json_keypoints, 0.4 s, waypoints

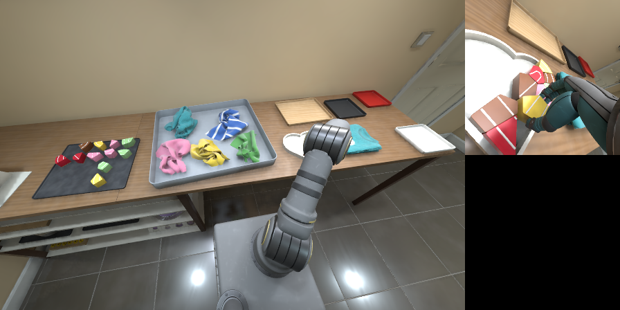R 459 -405 53, -2 0 -100, 80 -61 -1, 38, tips 13 13 105, 18 64 105, 3 63 105. Base. Head -10 52. Camera 14 145 678, 61 -11 -79, -17 -98 0
{"arm": {"points": [460.7, -405.7, 173.0, 435.9, -387.8, 53.5, 481.7, -422.7, 52.6], "thumb": [12.7, 13.3, 105.0], "index": [18.0, 64.2, 105.3], "middle": [3.1, 62.8, 104.9]}, "base": [0.0, 0.0, 0.000], "head": [-0.175, 0.907]}

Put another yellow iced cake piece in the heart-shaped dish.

{"arm": {"points": [460.8, -405.8, 172.7, 435.5, -387.5, 53.2, 482.3, -423.1, 52.3], "thumb": [12.6, 12.0, 105.1], "index": [18.0, 65.2, 105.3], "middle": [3.1, 63.8, 105.0]}, "base": [-0.1, -0.2, 0.000]}
